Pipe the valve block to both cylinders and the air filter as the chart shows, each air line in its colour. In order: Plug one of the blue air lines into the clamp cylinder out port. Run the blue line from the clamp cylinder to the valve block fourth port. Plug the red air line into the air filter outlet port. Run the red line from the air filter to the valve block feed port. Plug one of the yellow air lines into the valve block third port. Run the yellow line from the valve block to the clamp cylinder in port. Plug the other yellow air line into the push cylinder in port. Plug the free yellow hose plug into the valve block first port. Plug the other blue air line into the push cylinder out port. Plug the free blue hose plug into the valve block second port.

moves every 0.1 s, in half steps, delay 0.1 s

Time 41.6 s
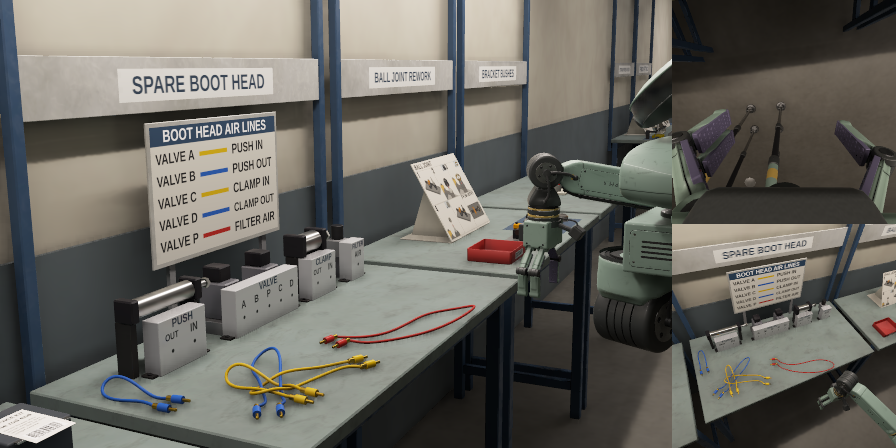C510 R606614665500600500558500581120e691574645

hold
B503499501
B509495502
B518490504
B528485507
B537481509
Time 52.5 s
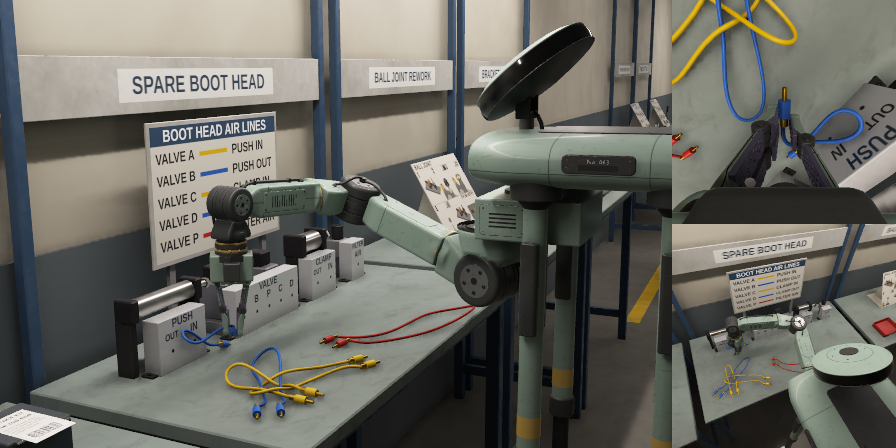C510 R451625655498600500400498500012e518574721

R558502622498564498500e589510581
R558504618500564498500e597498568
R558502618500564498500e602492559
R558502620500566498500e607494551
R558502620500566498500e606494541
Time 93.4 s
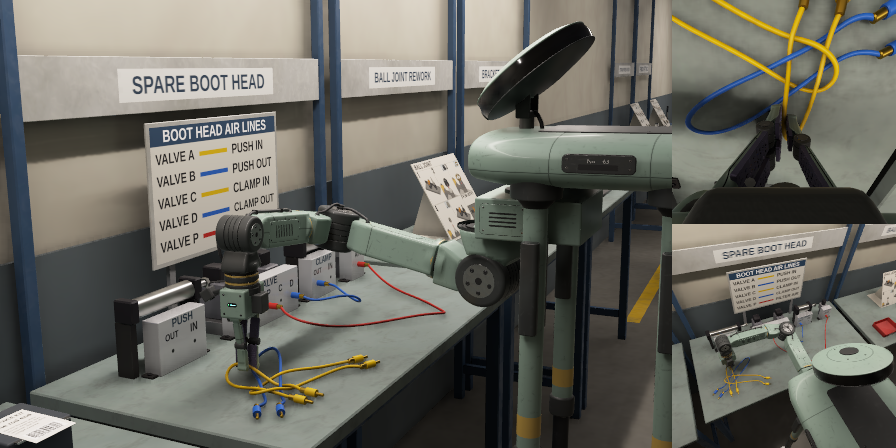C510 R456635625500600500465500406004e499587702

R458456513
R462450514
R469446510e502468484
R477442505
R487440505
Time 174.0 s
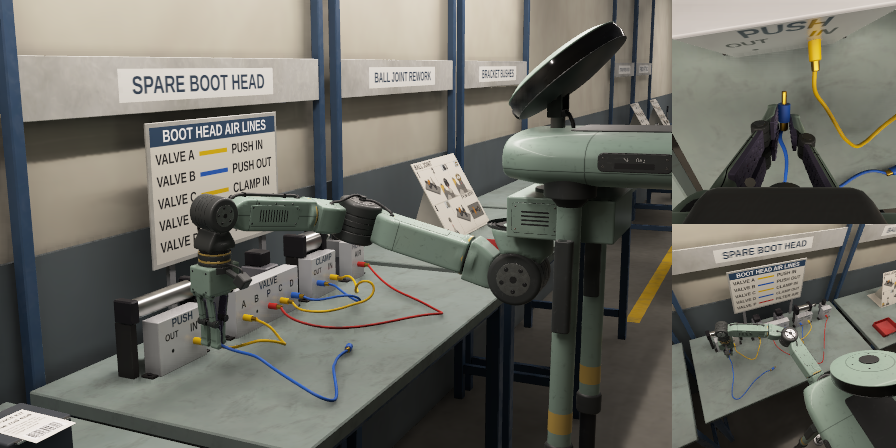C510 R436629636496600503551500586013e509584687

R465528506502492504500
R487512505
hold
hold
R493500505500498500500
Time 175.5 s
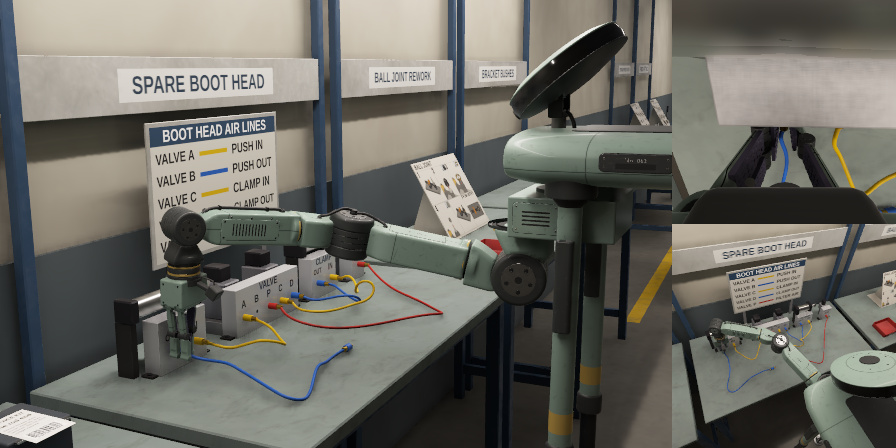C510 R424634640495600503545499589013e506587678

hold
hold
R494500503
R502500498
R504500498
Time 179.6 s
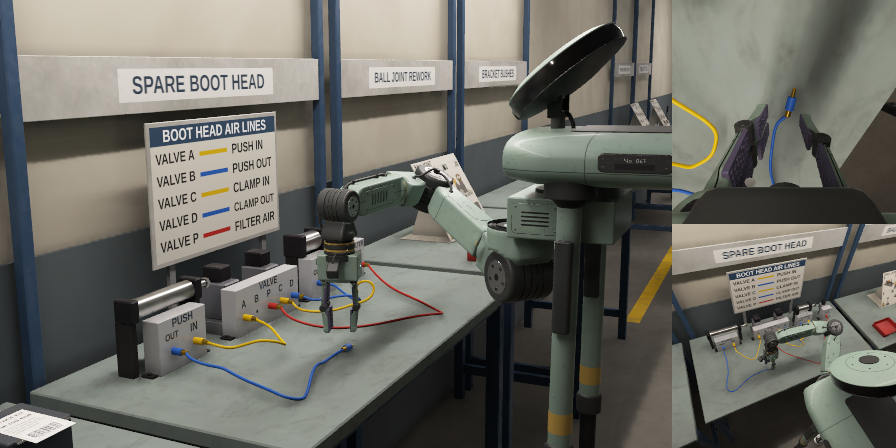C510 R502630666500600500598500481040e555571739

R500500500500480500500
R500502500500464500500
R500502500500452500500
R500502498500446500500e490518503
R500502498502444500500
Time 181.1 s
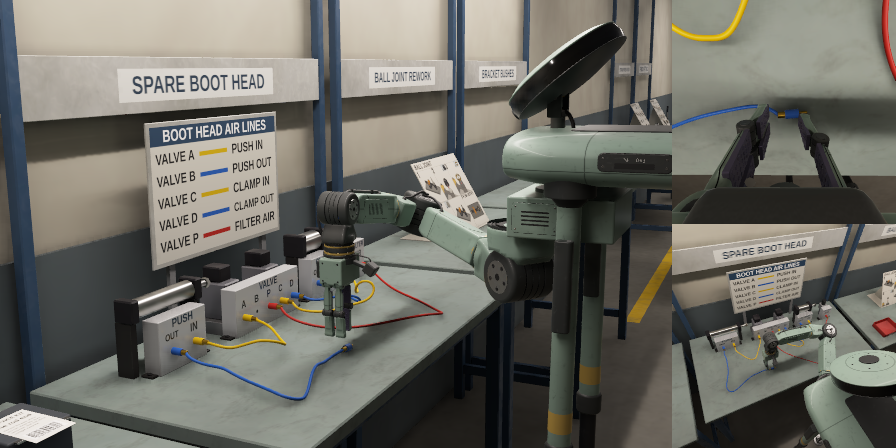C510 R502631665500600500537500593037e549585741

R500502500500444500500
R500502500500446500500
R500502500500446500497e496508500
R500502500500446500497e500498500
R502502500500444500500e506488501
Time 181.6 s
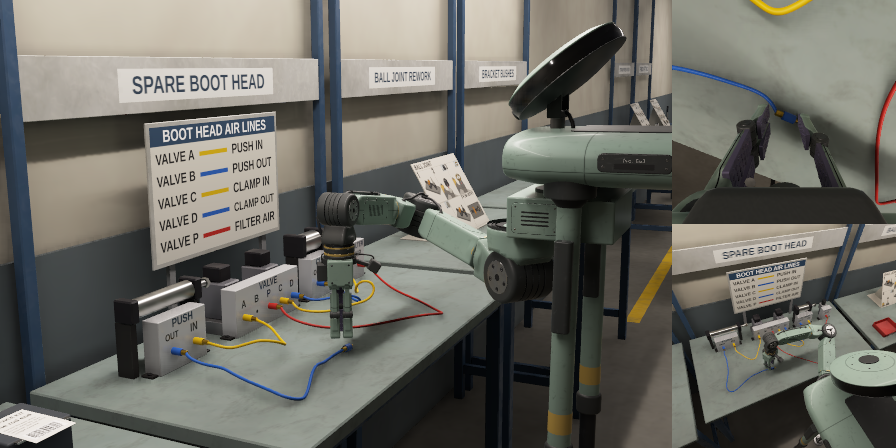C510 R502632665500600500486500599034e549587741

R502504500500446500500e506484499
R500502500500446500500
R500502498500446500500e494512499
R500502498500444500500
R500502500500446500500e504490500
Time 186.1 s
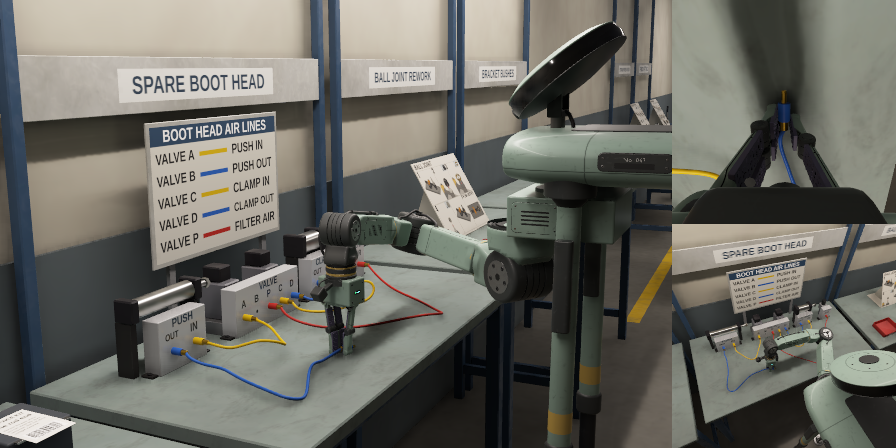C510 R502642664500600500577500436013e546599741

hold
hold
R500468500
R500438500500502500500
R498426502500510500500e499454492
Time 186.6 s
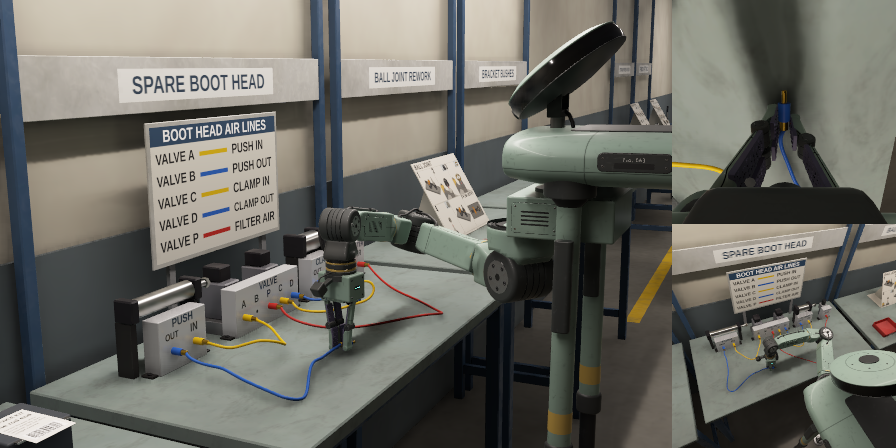C510 R502635664500600500576500435013e546596741

R495434507500522498500e503452492
R490452513500542498500e517438496
R486476516502560498500e528428499
R481490522502576498500e528440499
R479498524500584498500e524462501
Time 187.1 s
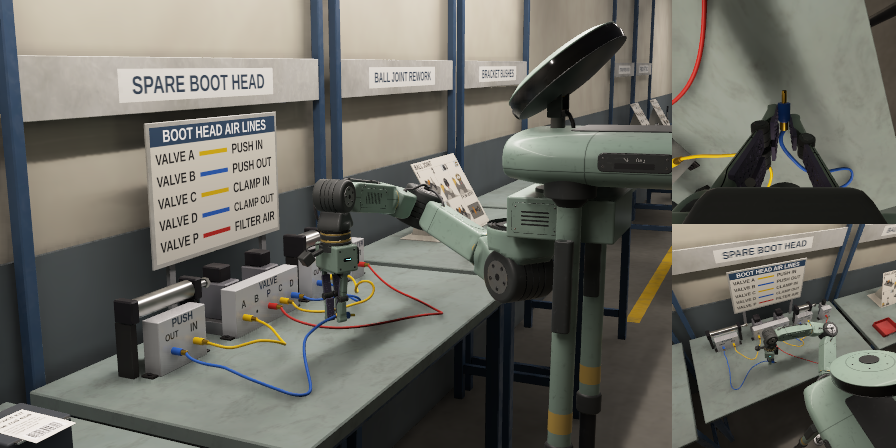C510 R499625668502600501541500409013e550579739

R479500526500590498500e516480502
R479500526500590498500
R479502526500592498500
R479502524500592498500e516476498
R479502524500590498500e518474498
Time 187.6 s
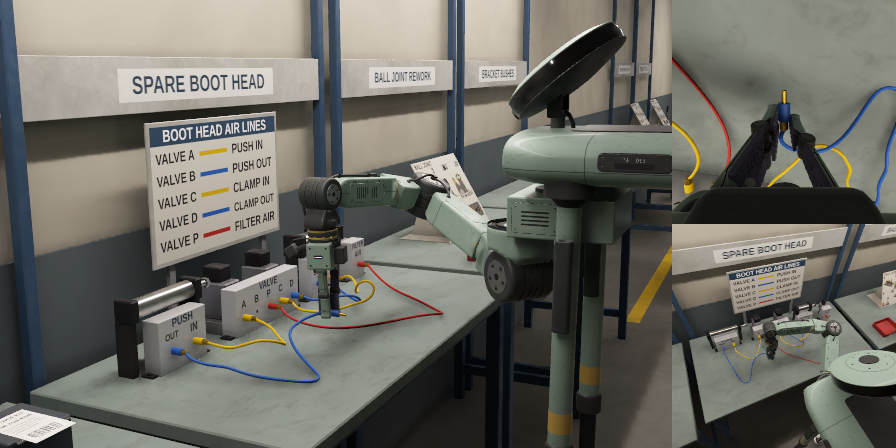C510 R493625675504600498450500413013e554574740

R477500523500590500500e514486502
R479500526498592500500e505514509
R479502526498592500500e505518511
R477502525498592500500e511500505
R479500524498590500500e509506507
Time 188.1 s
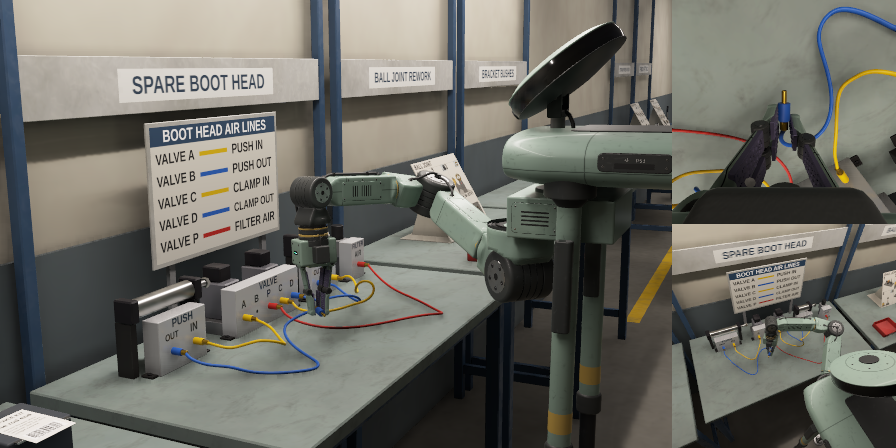C510 R488625682502600494404500473013e557574741

R479500526498592500500e509508507
R477502525498592502500e513498506
R477502523498590502500e509508507
R479502526498592502500e509502505
R479502526498592502500e508498503
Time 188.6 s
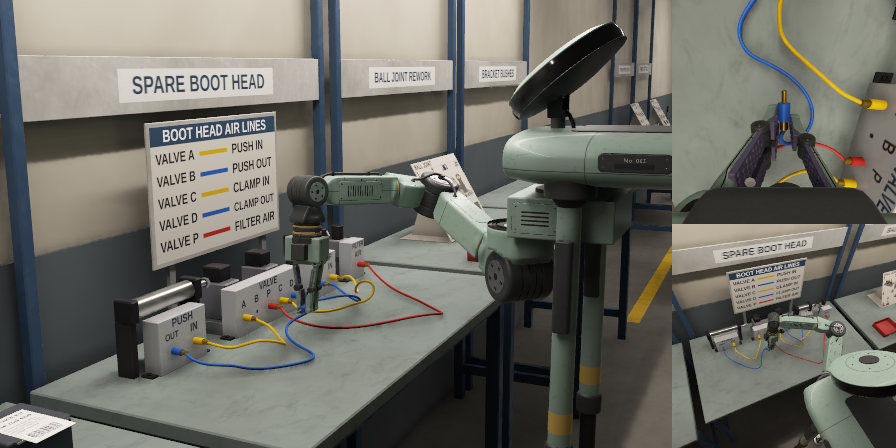C510 R482626689495600493417500556013e560576743

R479500526498590502500e503506504
R477502525498592504500e502498500
R475506527500590504500e498498498
R472508529500592502500e490504497
R470512529500588502500
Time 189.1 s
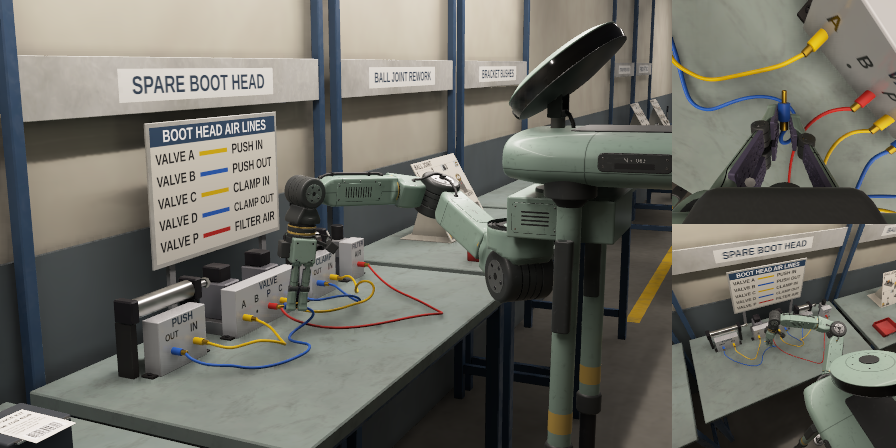C510 R475627696488599498488500599013e559576743

R468516530502580504500
R466520528502570504500e476516495
R465528526502552502500e470530496
R465534522502534502500
R478522513502518500500
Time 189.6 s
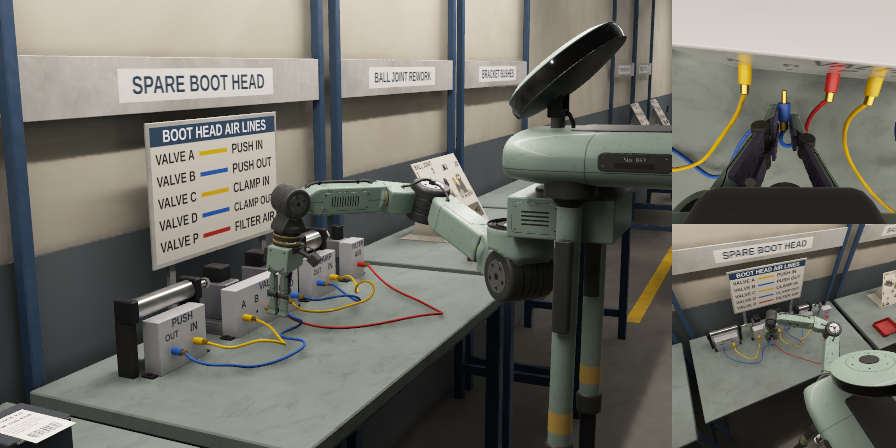C510 R466633703488599506543500590013e553580741

hold
hold
hold
R494500503500498502500
R489500507
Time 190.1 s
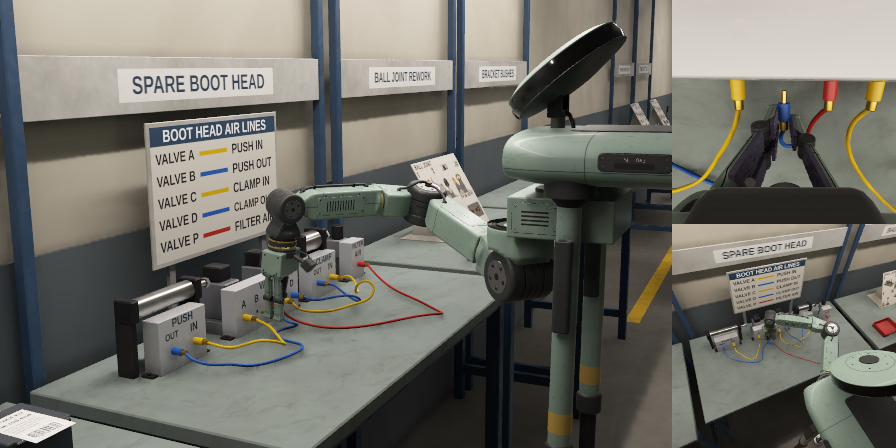C510 R465634704488599507546500589013e553580741

R487500508
R487500507
R487500507
R485500508
R483500510
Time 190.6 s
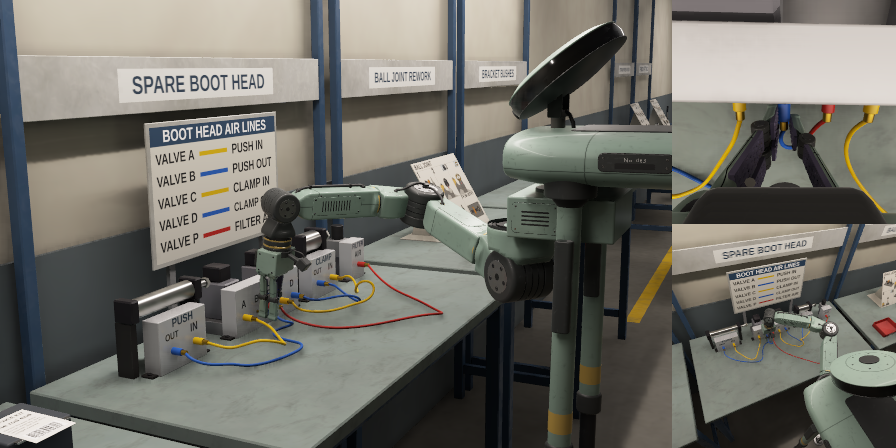C510 R461634706488599506545500589013e550581740

R481500510
R480500512
R476500513
hold
hold
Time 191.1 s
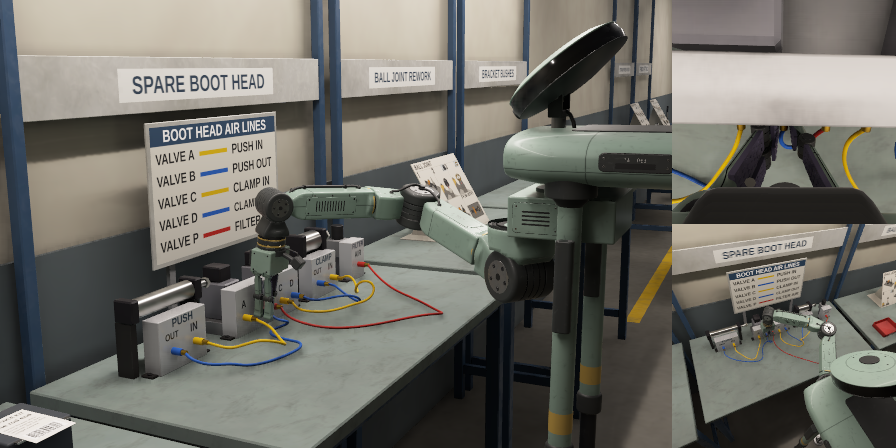C510 R459634707490599506545500589013e548582739

R494500503
R502500498e512490503
R504498498
R504498498
hold
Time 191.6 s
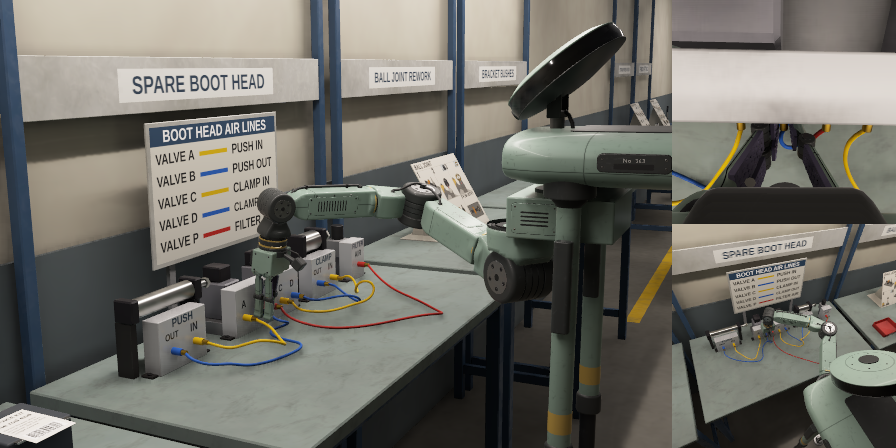C510 R459634707487599507545500589013e550581739

hold
R500500500
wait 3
R502500500500500500514
hold
hold
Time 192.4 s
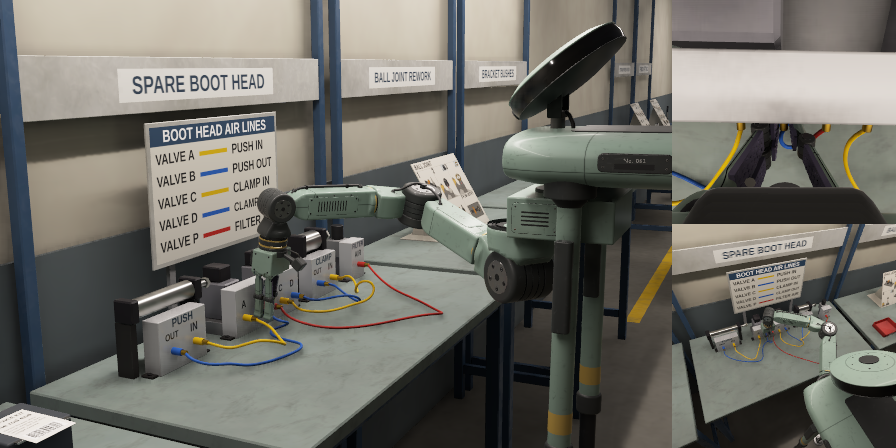C510 R459634707487599507545500589015e550581739

hold
hold
hold
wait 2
R500472498
R506446497500500500512
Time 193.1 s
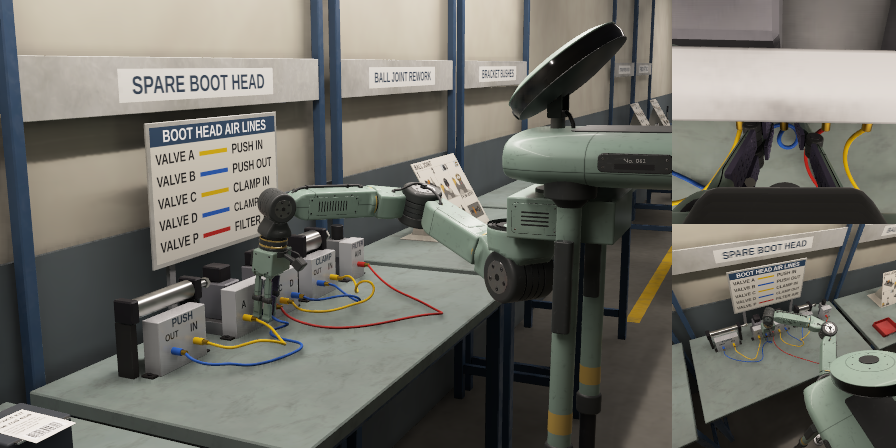C510 R460634707487599507545500589027e550580739

R524432489
R543434479500500500523e528458499
R562448467
R575466463500502500521
R581474459
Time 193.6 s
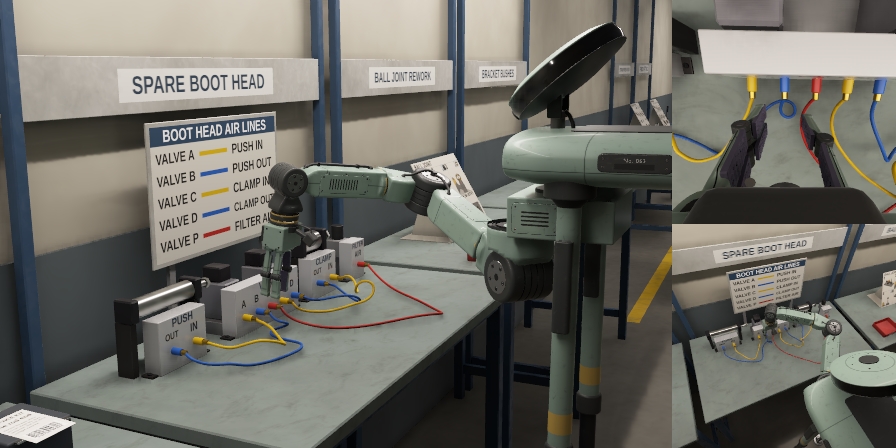C510 R472617700486599507545500589058e558572740

R584474458498500498515e547476510
R582474457e535492510
R577476459500500498515e522512515
R569480466
R553484474
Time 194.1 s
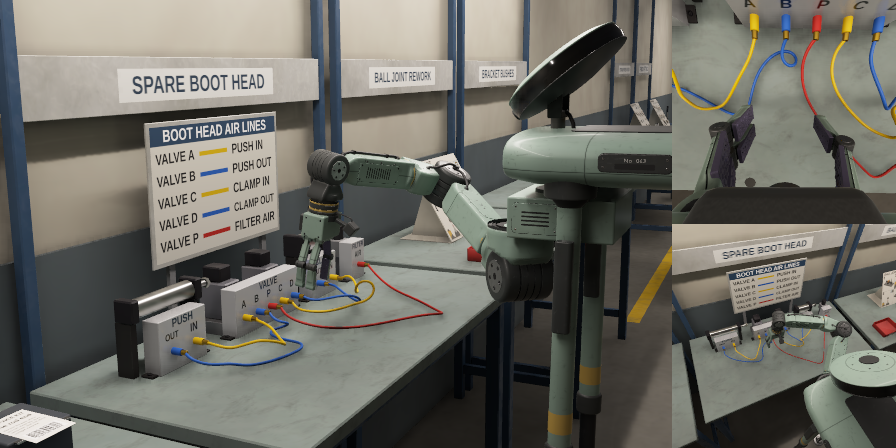C510 R492611690486599507545500589080e568570743

R530490485
hold
R500500498498500498500
hold
R500500500
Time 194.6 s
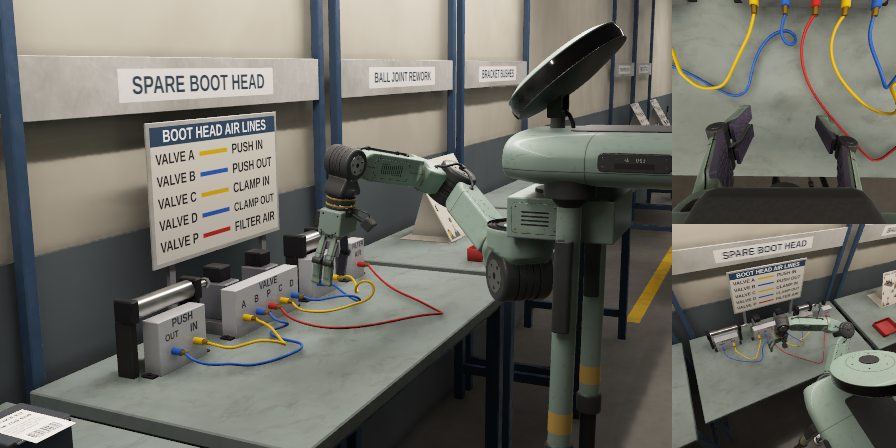C510 R497609687487599507546500589080e569570744

hold
hold
hold
hold
hold
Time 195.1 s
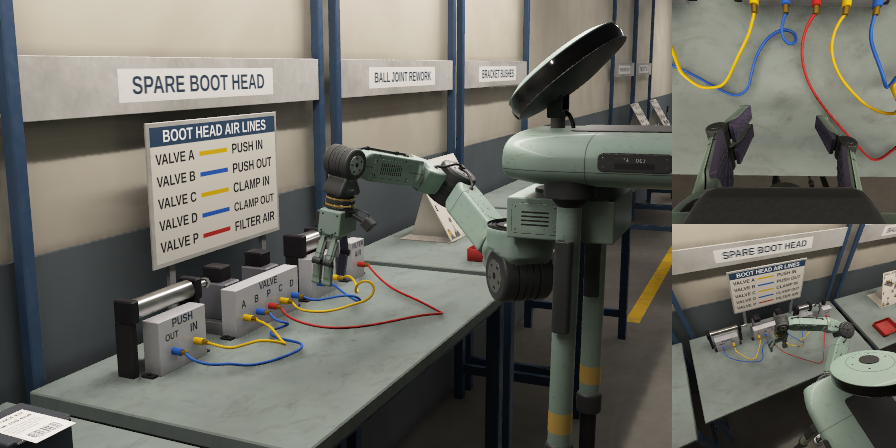C510 R497609687487599506546500589080e569570744

hold
hold
hold
hold
hold
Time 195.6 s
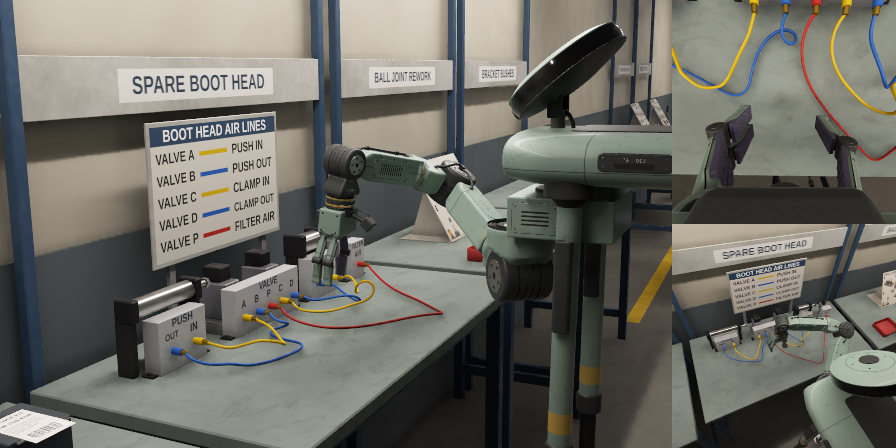C510 R497609687487599506546500589080e569570744

done
